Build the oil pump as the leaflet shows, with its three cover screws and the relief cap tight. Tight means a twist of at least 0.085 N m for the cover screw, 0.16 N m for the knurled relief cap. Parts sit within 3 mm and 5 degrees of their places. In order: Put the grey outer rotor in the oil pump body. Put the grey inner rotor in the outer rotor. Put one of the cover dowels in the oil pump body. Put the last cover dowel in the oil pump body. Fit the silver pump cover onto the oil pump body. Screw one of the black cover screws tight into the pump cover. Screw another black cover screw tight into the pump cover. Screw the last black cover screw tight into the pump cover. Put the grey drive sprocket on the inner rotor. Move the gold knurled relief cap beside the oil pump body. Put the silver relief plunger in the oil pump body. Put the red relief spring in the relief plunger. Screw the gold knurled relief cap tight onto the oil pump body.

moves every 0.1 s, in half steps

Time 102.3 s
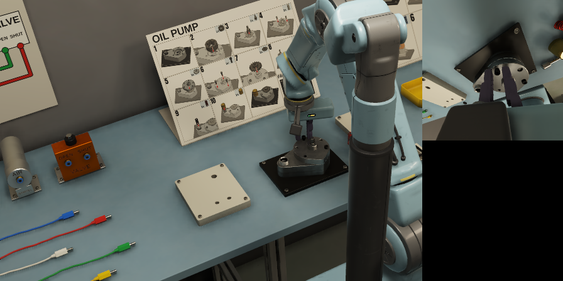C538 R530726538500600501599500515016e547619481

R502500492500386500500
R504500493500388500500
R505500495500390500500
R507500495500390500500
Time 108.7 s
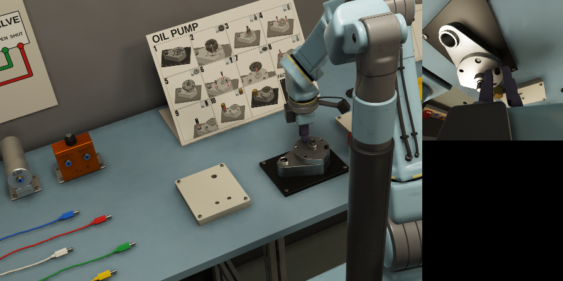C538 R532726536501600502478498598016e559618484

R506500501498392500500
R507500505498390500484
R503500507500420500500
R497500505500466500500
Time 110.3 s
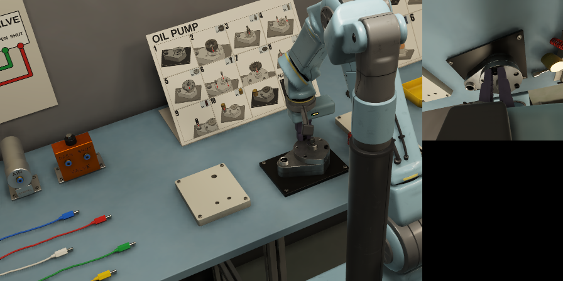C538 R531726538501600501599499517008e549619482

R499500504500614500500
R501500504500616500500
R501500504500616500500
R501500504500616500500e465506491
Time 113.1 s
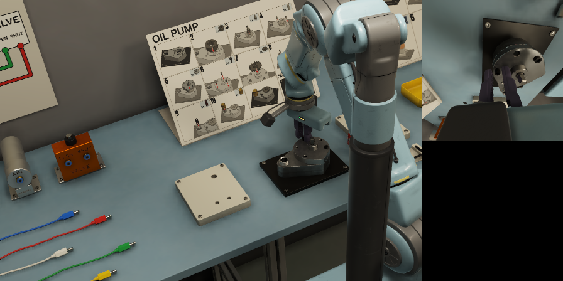C538 R530727539500600501576501434016e541620480

R495500493500384500500
R497500493500384500500
R500500492500386498500
R502500492500386500500
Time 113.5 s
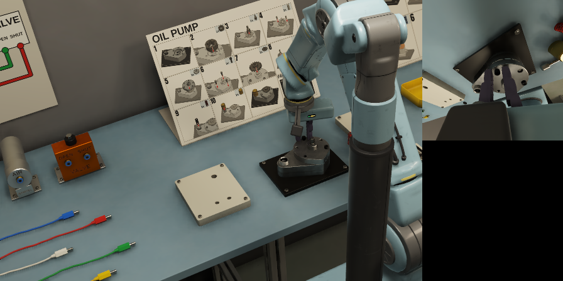C538 R530727538501600501598499518016e547619482

R502498492500386500500
R504498493500388500500
R505500493500390500500
R507500495500392500500
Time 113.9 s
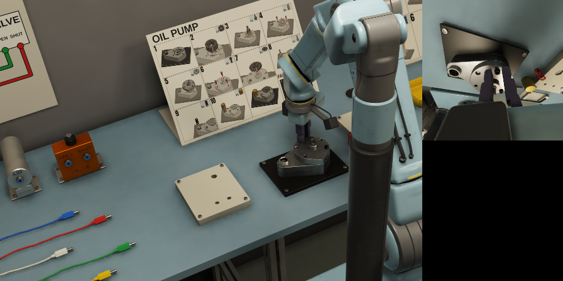C538 R531726536500600501551499586016e553618483

R507500497500390500500
R508500500500390500500
R508502500500390500500
R508502502500388498500
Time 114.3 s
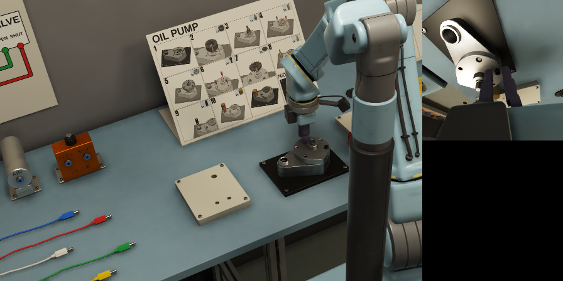C538 R532727536500600501480499598016e559618484

R507500504500388498500
R505498505500400500485
R501498506500440500500
R495500505500492500500
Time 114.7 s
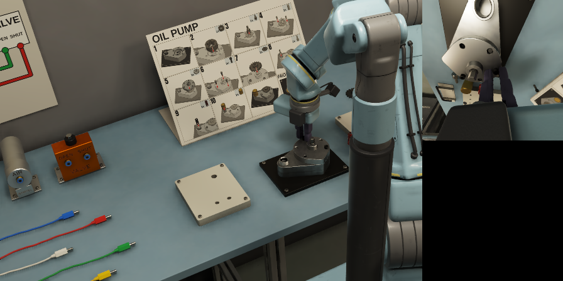C538 R533726537501600502422500563010e564619487

R496500499500550502500
R496502497500594502500
R496502497500610500500
R496502497500614500500
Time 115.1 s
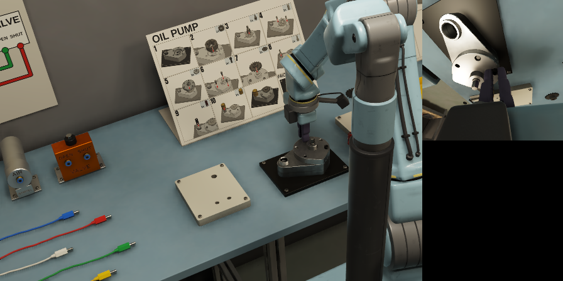C538 R532726537500600502469499595009e560619485

R496502499500612500500
R496502499500612500500
R496502501500610500500
R496502501500610500500
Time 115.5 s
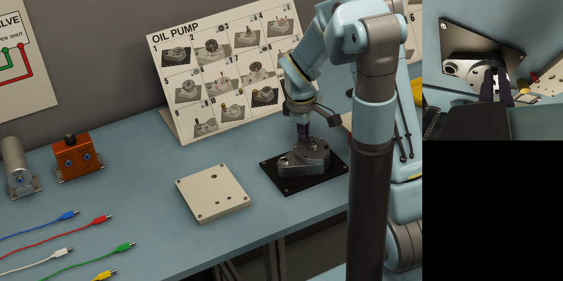C538 R531726537501600501560498580009e554618483

R495502503500612500500
R497502504500610502500
R497502504500610502500
R499502504500614500500
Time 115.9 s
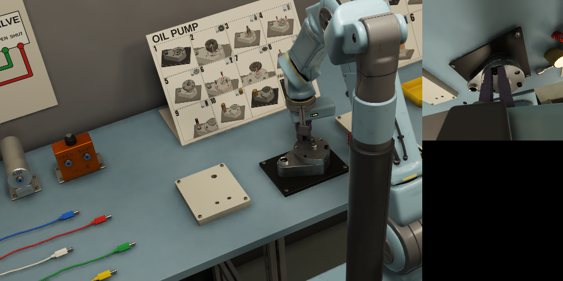C538 R531726538500600501600500507009e549619482

R499502504500618500500
R501502504500618500500
R501502504500616500500
R503502505500616500500
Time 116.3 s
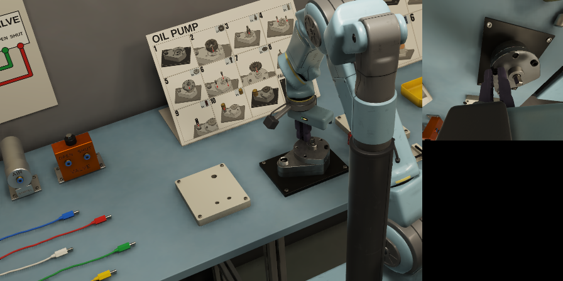C538 R531726539501600501576500434009e542620480

R503502505500618500500
R504502503500618500500
R504502503502614500500
R504502501502614500500
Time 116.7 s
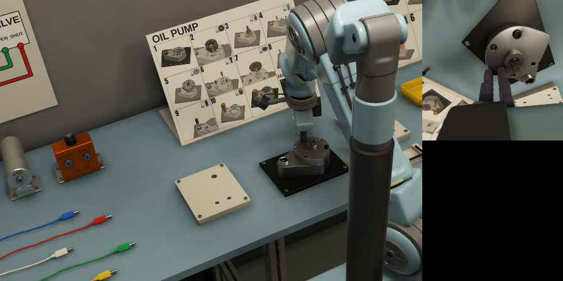C538 R532726539501600500486501401009e535621478

R504502501502616500500
R504502499502618500500e451516488
R502502500502584500500
R502502500502536500500
